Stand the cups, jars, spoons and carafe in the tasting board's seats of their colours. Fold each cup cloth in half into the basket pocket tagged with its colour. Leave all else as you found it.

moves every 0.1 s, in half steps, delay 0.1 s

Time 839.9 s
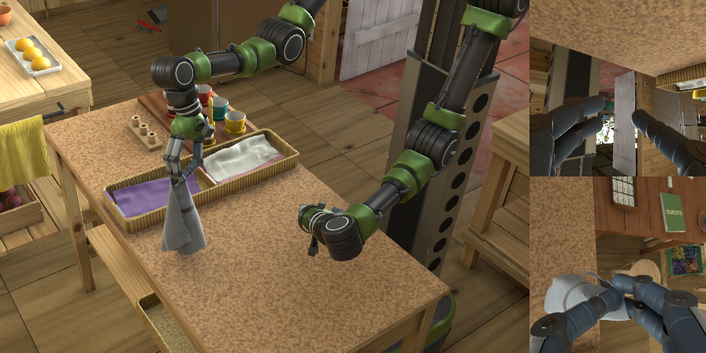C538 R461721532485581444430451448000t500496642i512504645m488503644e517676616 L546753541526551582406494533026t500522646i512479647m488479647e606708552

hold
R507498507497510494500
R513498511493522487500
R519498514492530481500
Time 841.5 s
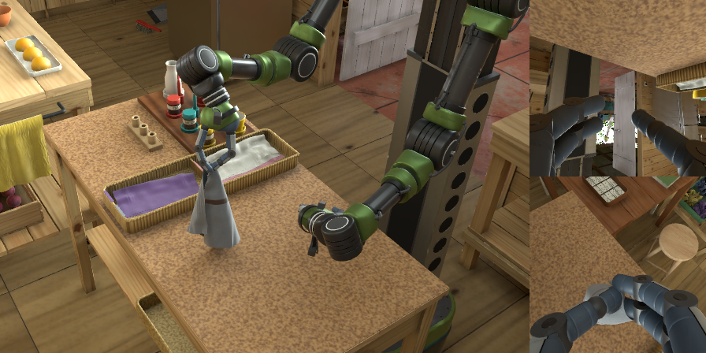C538 R479721542486583446401485504000t500497642i512504645m488503644e528695630 L546753541526551582406494533026t500522646i512479647m488479647e606708552

R564500548506536474500
R564498548506538474500
R564498548508538475500
R566496546508538477500
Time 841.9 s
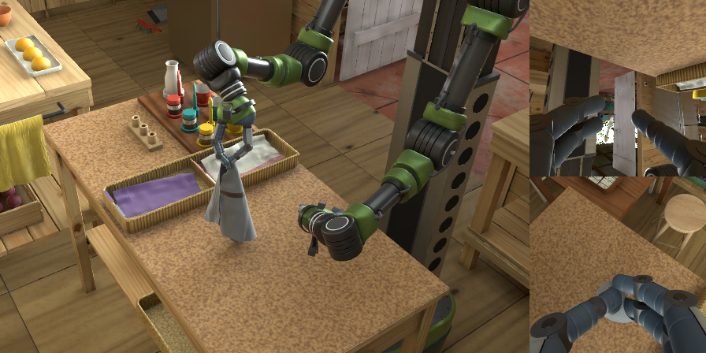C538 R489721549487587452403499524000t500497642i512504645m488503644e535702637 L546753541526551582406494533026t500522646i512479647m488479647e606708552

R566496542508536479500
R571496538508534481500
R573496537508534483500
R575496535507532485500 L498498504
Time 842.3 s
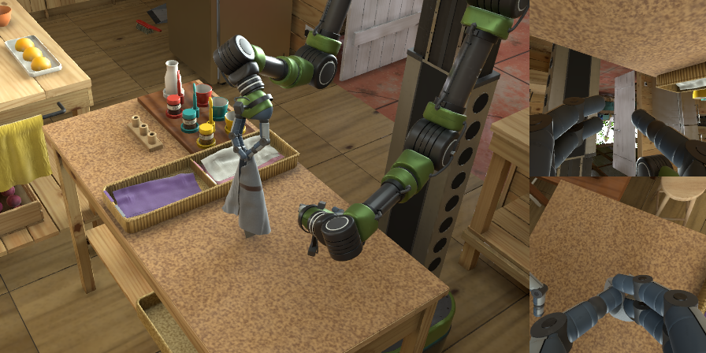C538 R499721556488590458410508543000t500497642i512504645m488503644e543708643 L546753541526551582406494533026t500522646i512479647m488479647e606707552

R577498535507532487500 L493498505
R575498535507530487500 L487498509
R575498537507530487500 L481500510
R571496536509528489500 L477500514
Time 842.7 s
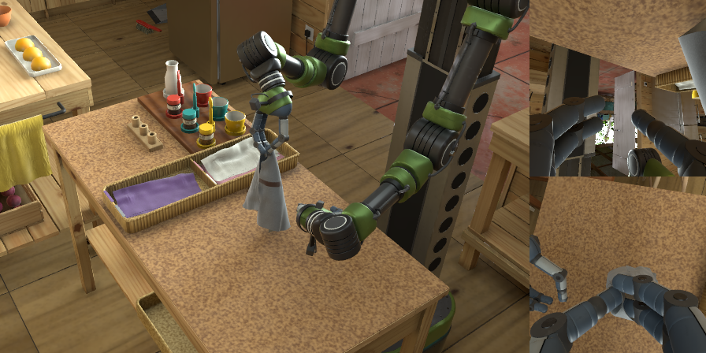C538 R511720561488593464420513559000t500497642i512504645m488503644e551712649 L545753541526551582406494533026t500522646i512479647m488479647e606707551

R571496536509526491500 L471500515500502500500
R569496534509524493500 L468500519
R565496534507524493500 L464500521
R561496532507522493500 L464502525498502500500
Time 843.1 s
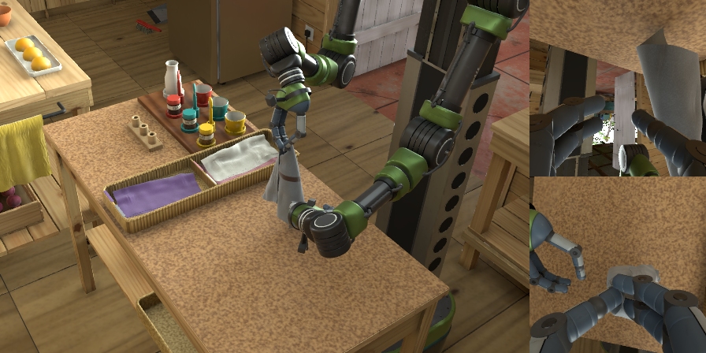C538 R522720566488595470430513570000t500497642i512504645m488503644e559714655 L540754544526551582406494534026t500522646i512479647m488479647e603706551

R558496529507522495500 L461504527
R554498529507520495500 L461504527500502500500
R550498529506518497500 L463504527500502500500
R544498528506516497500 L467504527500502500500
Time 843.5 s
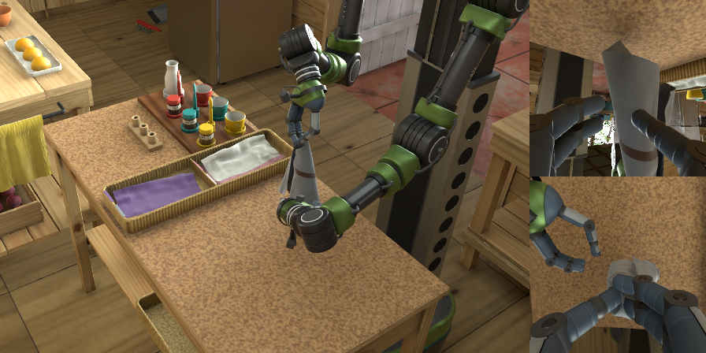C538 R531720571488596475440513579000t500497642i512504645m488503644e564716660 L534754548528551581407494535026t500522646i512479647m488479647e599705551

R540498526504516496500 L471502528
R536498525504514496500 L473502528500502502500
R530498525504512498500 L475502528t500501500i500499500
R520500518 L479502530500502500500
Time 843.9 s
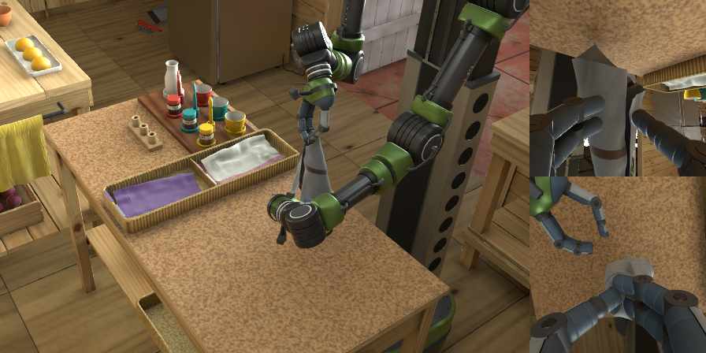C538 R538720574488597479447511584000t500497642i512504645m488503644e567716664 L529755552529551581407494536026t500522646i512479647m488479647e596703551

R513500511502506500500 L479502530500502500500
R506500505 L479502532
L479502530500504500500m500499500
L479502528
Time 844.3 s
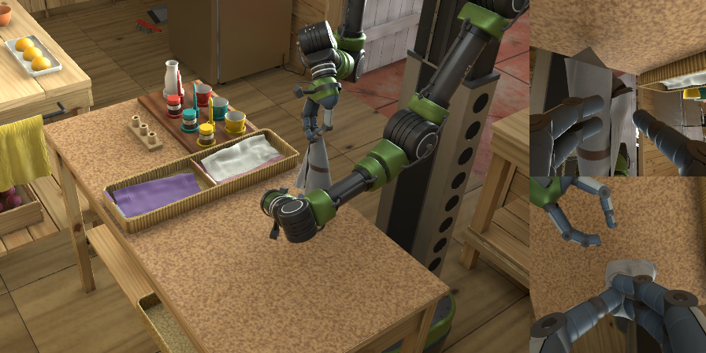C538 R540720576487597481449510586000t500497642i512504645m488503644e568716666 L526756556530551581407494538027t500523646i512479647m488479647e594703552

L482502526
L486502523
L490502519500502500500
L493500513
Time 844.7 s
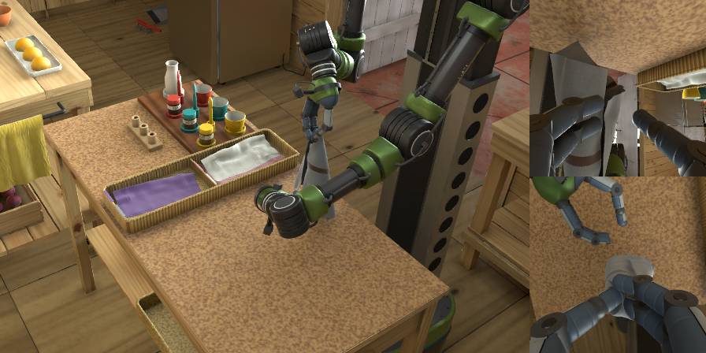C538 R539720576487597481449510586000t500497642i512504645m488503644e568716666 L523756560531551580408494539027t500523646i512479647m488478647e591702553

hold
hold
hold
hold
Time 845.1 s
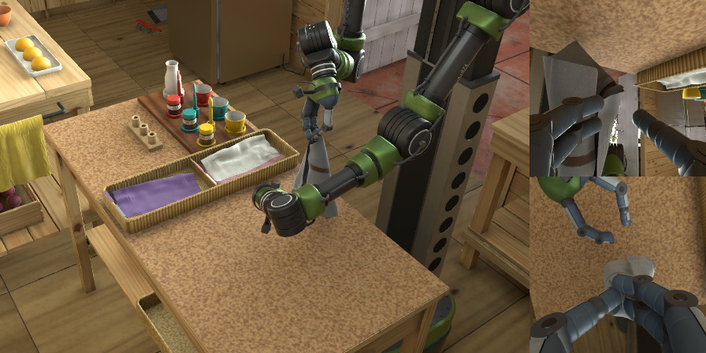C538 R539720576487597481449510586000t500497642i512504645m488503644e568716666 L522756561531551580408494540027t500523646i512479647m488478647e590701554

hold
hold
R502500500 L504500500
hold
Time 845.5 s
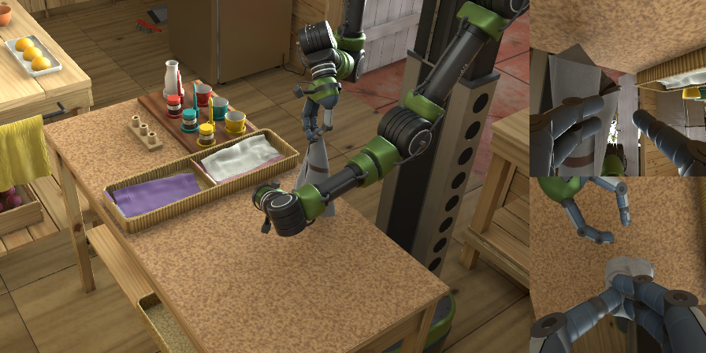C538 R540720576487597481449510586000t500497642i512504645m488503644e568716666 L522756561531551580408494539027t500523646i512479647m488478647e590701554

hold
hold
L502498502
hold
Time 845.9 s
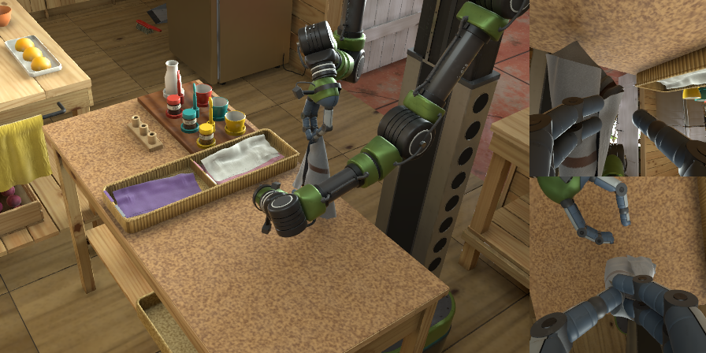C538 R540720576487597481449510586000t500497642i512504645m488503644e568716666 L522756561531551580408494539027t500523646i512479647m488478647e590701554

hold
hold
hold
L507496507
